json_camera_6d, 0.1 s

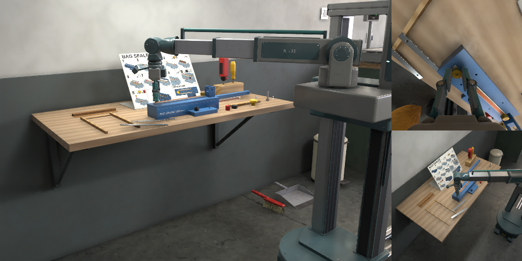R -177 -150 1689, 1 96 28, 9 -28 96, 22. Base. Camera 1227, -1 -96 -27
{"arm": {"position": [-0.177, -0.150, 1.689], "rotation": [-0.996, -0.012, 0.086, 0.086, -0.276, 0.957], "gripper": 0.022}, "base": [0.000, 0.000, 0.000]}

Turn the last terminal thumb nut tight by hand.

{"arm": {"position": [-0.177, -0.150, 1.689], "rotation": [-0.996, -0.012, 0.086, 0.086, -0.276, 0.957], "gripper": 0.037}, "base": [0.000, 0.000, 0.000]}
